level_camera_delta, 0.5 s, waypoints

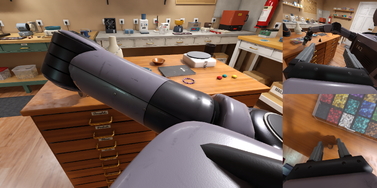R -267 345 549, -32 89 31, 71 1 70, 46. L -364 98 29, 70 7 71, 71 2 -71, 94. Camera 370, 0 55 84, 100 0 0

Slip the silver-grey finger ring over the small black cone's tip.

R500509500500500500460 L500500500
